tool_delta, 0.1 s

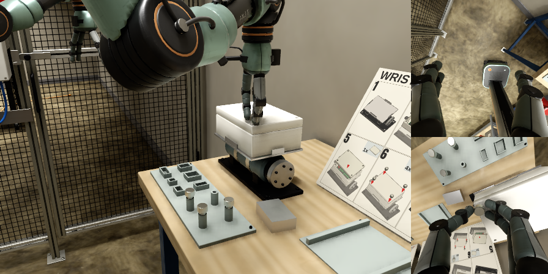R 100 204 691, 0 100 0, -6 0 100, 19, tips 0 -19 146, 12 17 147, -12 17 147. L -381 141 1144, 0 100 0, 82 0 -57, 126, tips 0 75 145, 12 -74 147, -12 -74 147. Base. Camera 384, 0 34 94, 100 1 0

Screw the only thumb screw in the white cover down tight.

R500500500500500499499t500501500i500500500m500500500 L500500500500500500500 B500500500
